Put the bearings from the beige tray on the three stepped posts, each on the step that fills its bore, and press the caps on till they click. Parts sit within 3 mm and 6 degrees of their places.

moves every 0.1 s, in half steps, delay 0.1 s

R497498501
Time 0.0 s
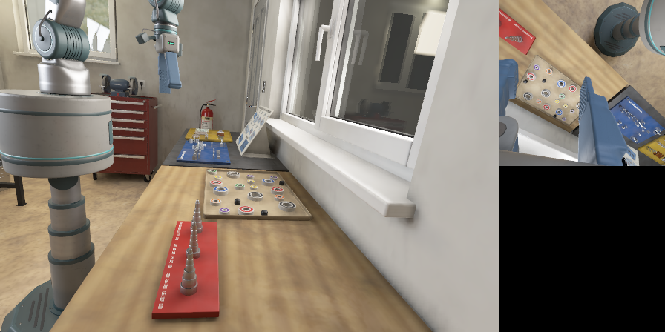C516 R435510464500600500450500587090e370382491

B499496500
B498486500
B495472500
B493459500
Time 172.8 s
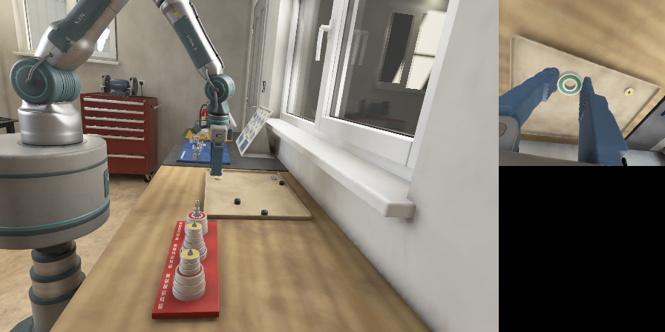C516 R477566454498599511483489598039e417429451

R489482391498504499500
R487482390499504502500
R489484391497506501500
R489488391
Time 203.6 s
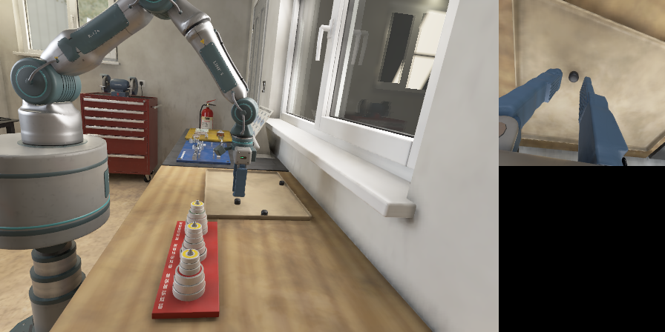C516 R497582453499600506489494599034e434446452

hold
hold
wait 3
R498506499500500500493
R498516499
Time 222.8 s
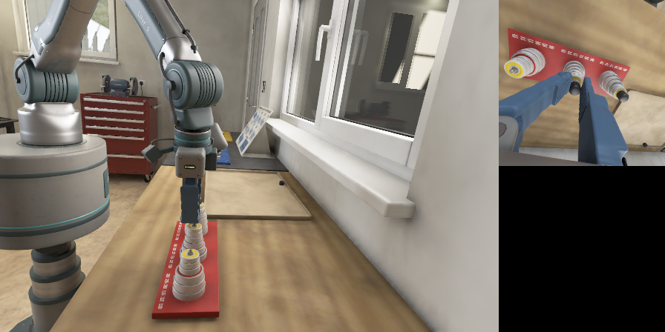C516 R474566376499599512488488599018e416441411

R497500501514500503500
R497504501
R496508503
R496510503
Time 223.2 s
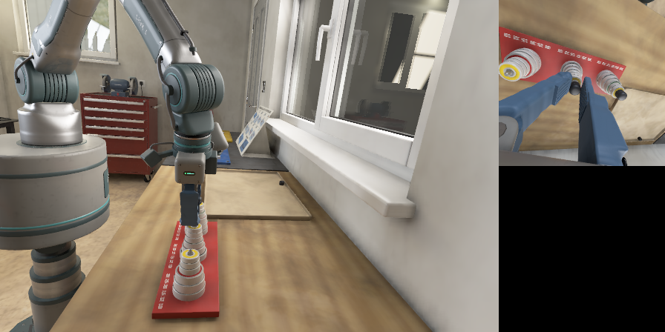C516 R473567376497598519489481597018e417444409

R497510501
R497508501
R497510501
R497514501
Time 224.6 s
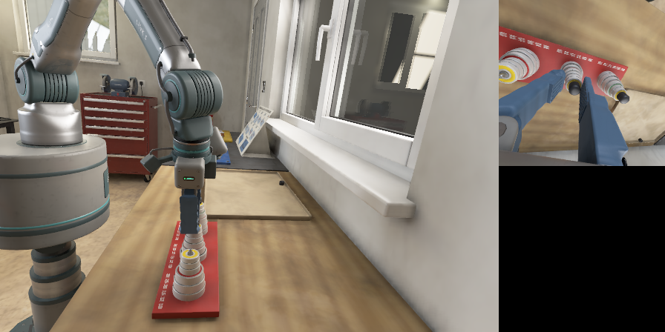C516 R473569376498598519488481597028e417444408

R496494498
R496482498
R499466502
R507452517
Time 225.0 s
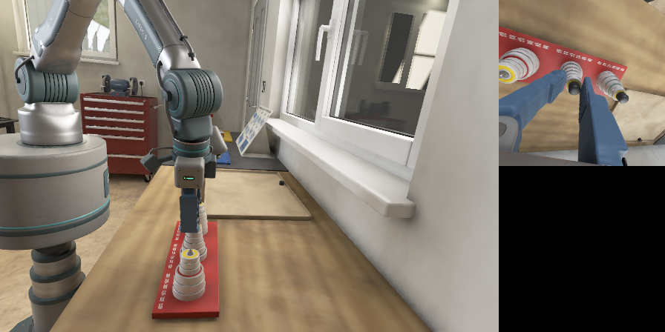C516 R473567376498598519488481597027e416442409

R516454540497498501500
R526470567495494502500
R537486586491490500500
R541496595487488498500
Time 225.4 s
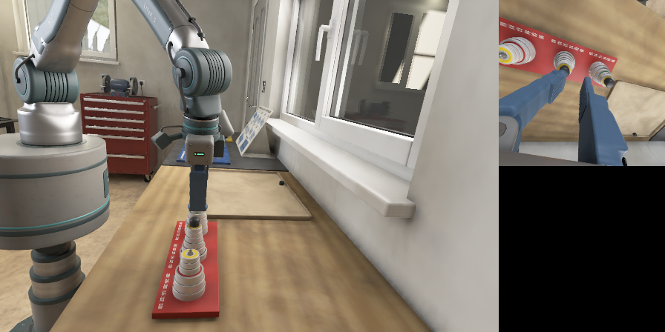C516 R478560386497599516486484598027e417438418

R541496595487486495500
R541498595487486495500
R541500595487484495500
R544502594487484495500
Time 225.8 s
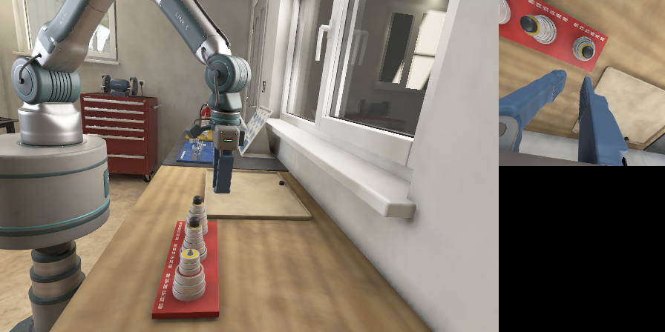C516 R488560407498600505475495597027e421435432

R541502595487486495500
R541506595488486494500
R541508595488484494500
R542510594488484494500
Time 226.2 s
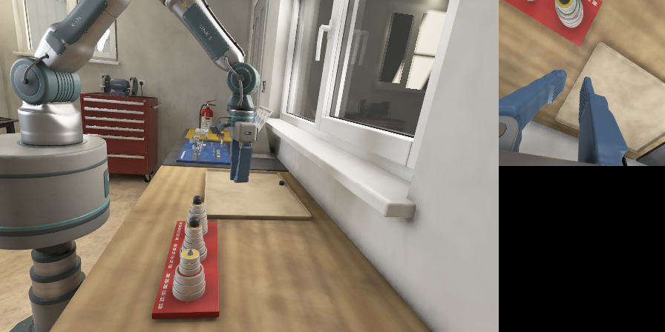C516 R498561428502600494464506593027e425436445

R544510594488486494500
R544510594488486494500
R541510595488484492500
R541510595488484492500
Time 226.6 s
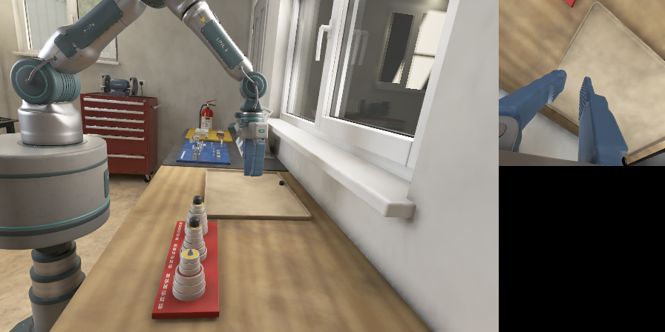C516 R508564448507599485454517587027e430441459

R541508595488484492500
R543510596488486492500
R544510594489486490500
R544510594488484489500
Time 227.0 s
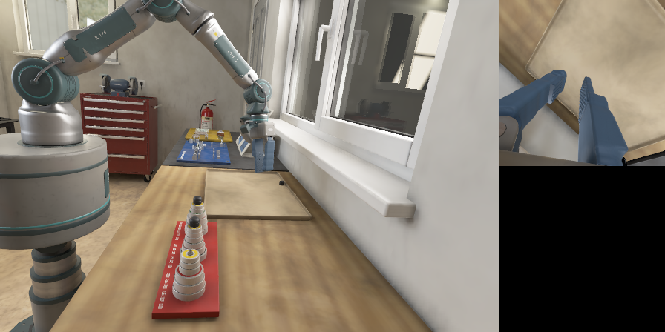C516 R517567469515596477446527580027e434448472

R542508594488484489500
R543508596489484490500
R543510596489484490500
R542512594491488491500
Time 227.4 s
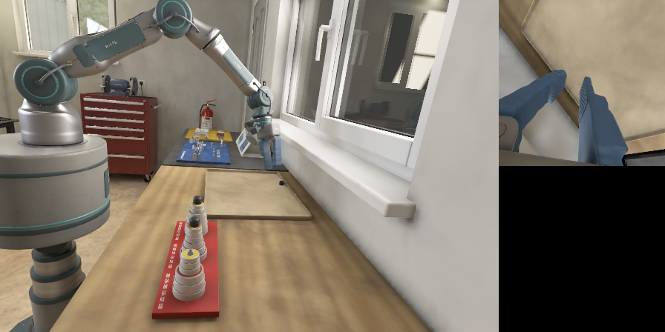C516 R527569489524592471440538570027e437458485

R538518587495490493500
R530528569498494495500
R518536548500496496500
R509532522
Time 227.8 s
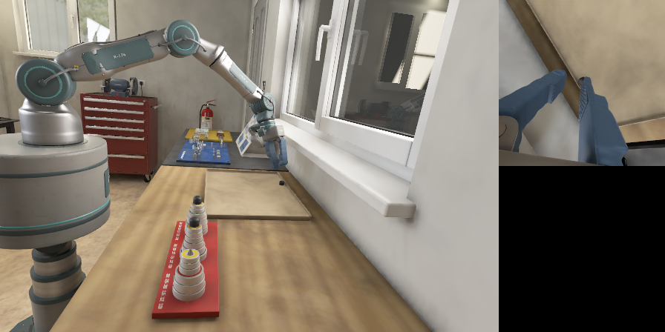C516 R535575506529590468437543565027e440471494

R503522508
hold
hold
hold
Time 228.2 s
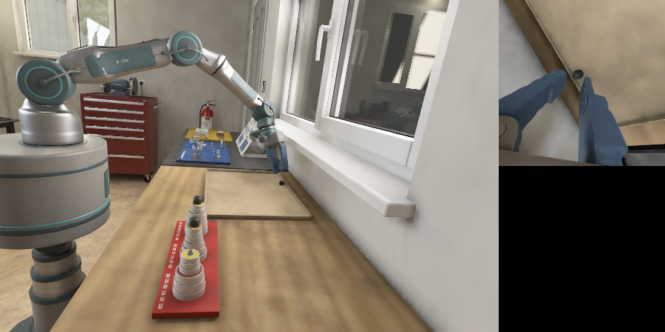C516 R536579508531590469437544564027e441473495

hold
hold
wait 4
R506502492
R518506482
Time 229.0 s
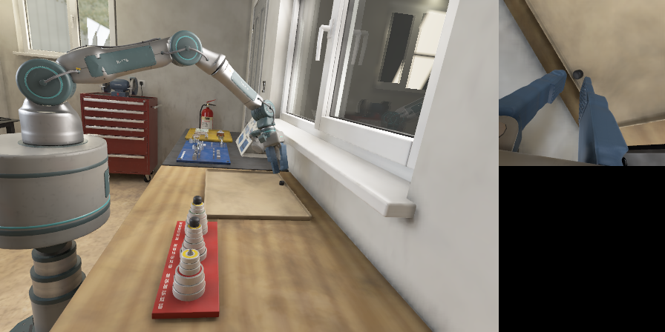C516 R537579508531590469437544564027e441474495

R526510475
R528510472
R522514475
R514516485
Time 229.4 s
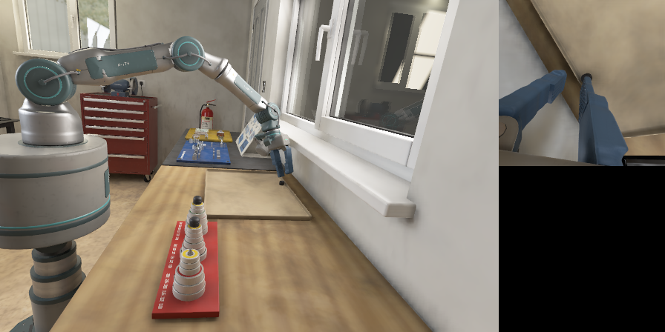C516 R542582503530590469437543565027e445480492

R505514496
R501508498
hold
hold
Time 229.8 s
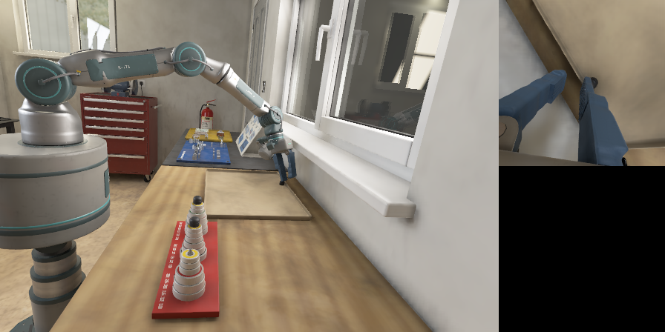C516 R544584502531590469437544565027e445482492

hold
hold
R490506497
R482506495
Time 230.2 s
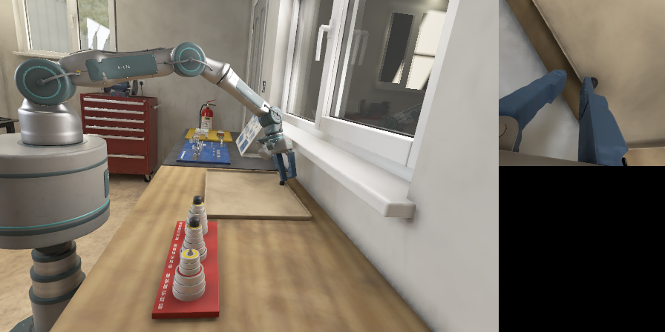C516 R544584502531590469437544564027e445482492

R471504494
R465504493
R462504494
R463504492
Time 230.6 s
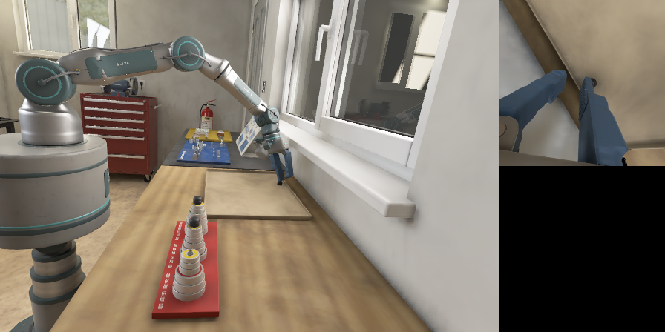C516 R539584501531590469437544564027e443475492

R470504493
R476504494
R483496498501500503500
R489490499504500506500
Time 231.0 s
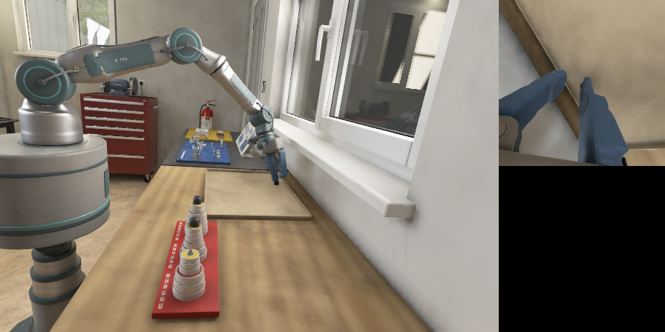C516 R534584500531590469437543565027e442471491

R495484502513500514500
R491488504520500522500
R492490507524500524500
R490492511526500524500
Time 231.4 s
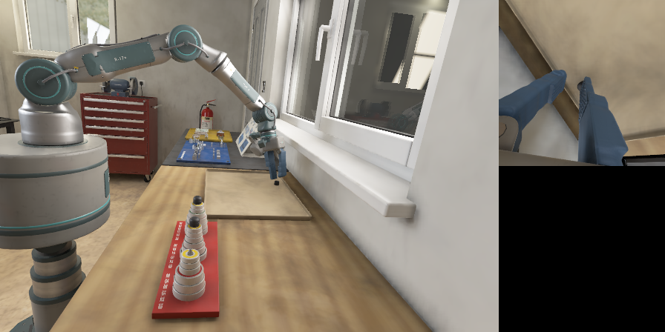C516 R533582501520596479433529568027e443471487

R488494510526500524500
R487494511526500524500
R487496511525500522500
R488496510520500517500
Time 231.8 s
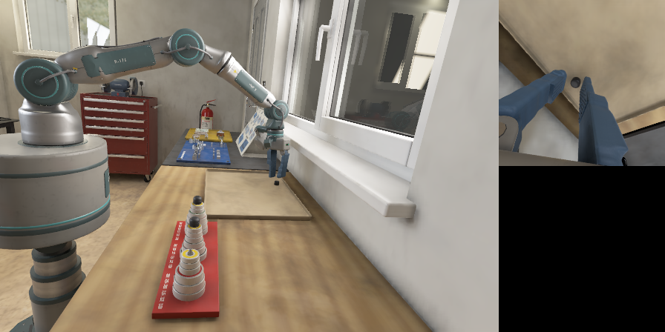C516 R531582503502600497430503572027e447476482

R491496504511500510500
hold
hold
hold
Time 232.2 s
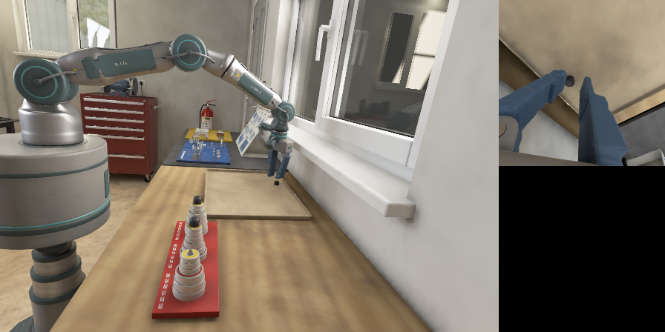C516 R530582504496600504430494571027e448478480

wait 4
R496498498
hold
hold
R497496501
hold
hold
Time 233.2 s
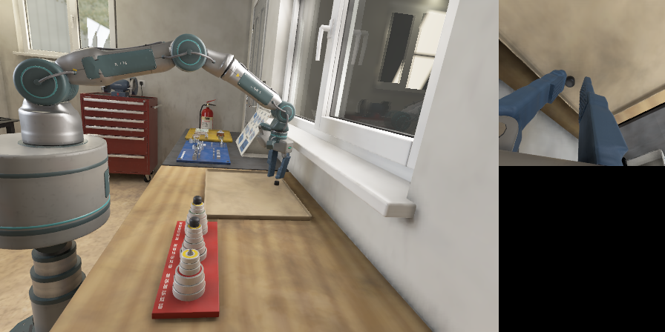C516 R530582504496600504430494571027e448478480

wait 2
R504504497
R509514496
R506526496
R503530499
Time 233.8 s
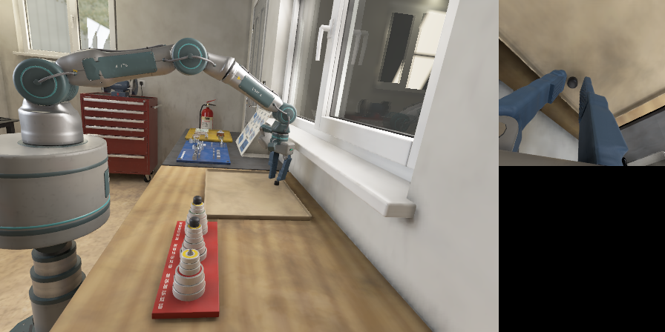C516 R532585503496600504430494571027e449482480

R497522501
R497512501
R497504501
hold
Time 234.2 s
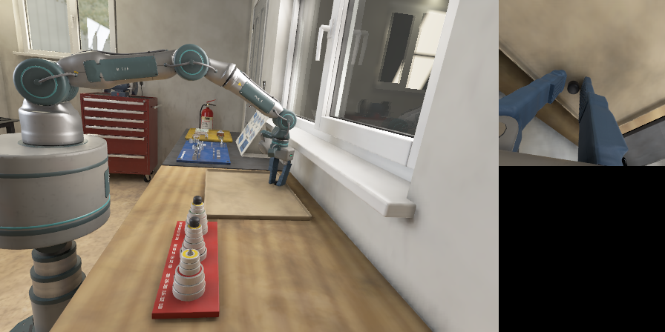C516 R532589503496600504430494571027e450485480

hold
R496496500
R496496500500500500473
hold
hold
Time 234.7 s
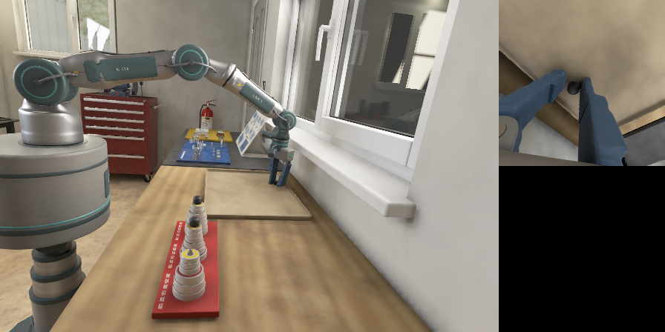C516 R532589503496600504430494571027e450485480

hold
R497494501
R497482501
R496466498
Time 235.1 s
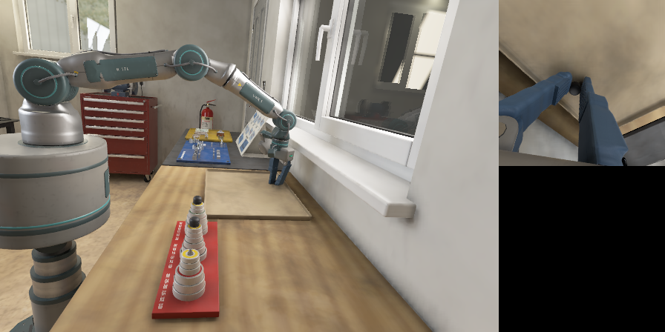C516 R532589503496600504430494571018e450484480

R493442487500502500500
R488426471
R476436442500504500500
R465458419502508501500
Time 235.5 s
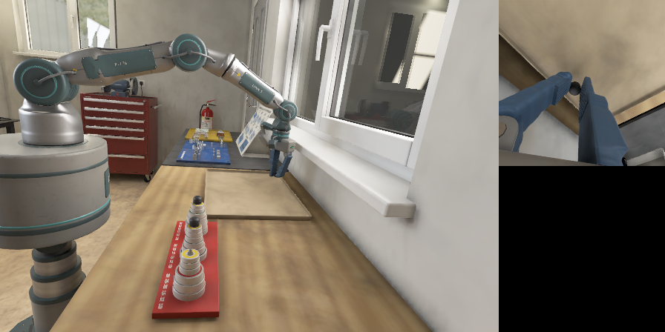C516 R531577499496600504431494572018e447472476

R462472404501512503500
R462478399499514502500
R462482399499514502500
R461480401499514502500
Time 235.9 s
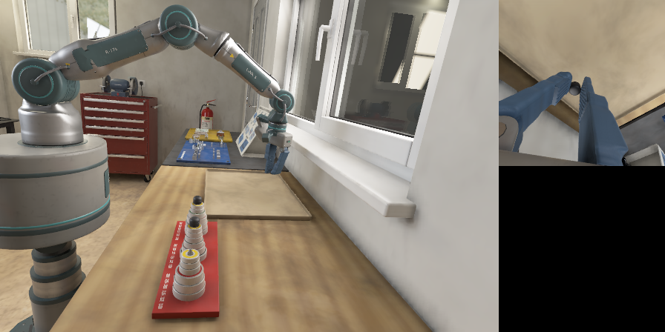C516 R523571478496600506438493578019e442458464

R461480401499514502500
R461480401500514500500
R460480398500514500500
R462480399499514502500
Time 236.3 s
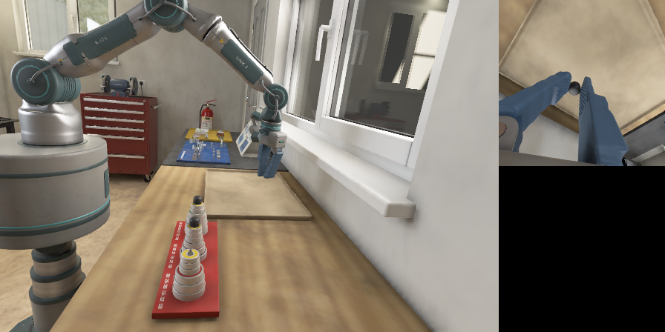C516 R515568456497600507447492584018e437450452

R461482401501512503500
R461482401501514503500
R460480398499514502500
R460480398499514502500
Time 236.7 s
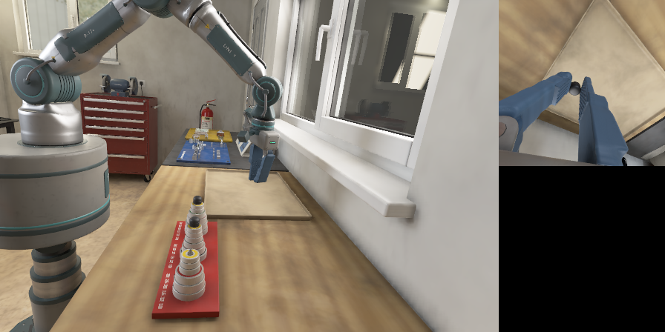C516 R507564434496600509456491589018e432445441

R461482401500514500500
R461482401500514500500
R462484399499514502500
R460486398499514502500
